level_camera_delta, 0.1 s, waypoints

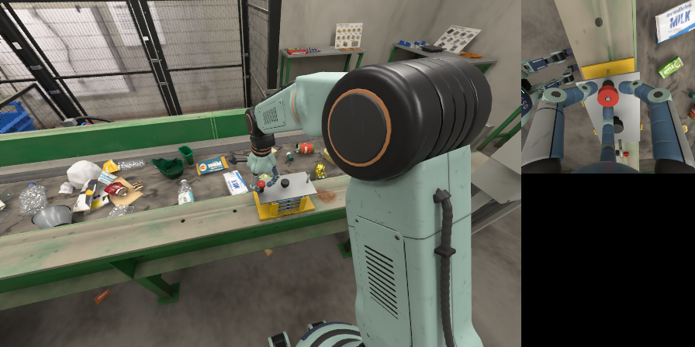R 2 505 448, -1 100 0, 46 0 89, 37, tips 0 -26 146, 23 13 146, -23 14 146. Base. Camera 639, 0 71 70, 100 0 0

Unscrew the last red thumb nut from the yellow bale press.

R499501499499579500499t500501500i499499500m501499500 B500500500
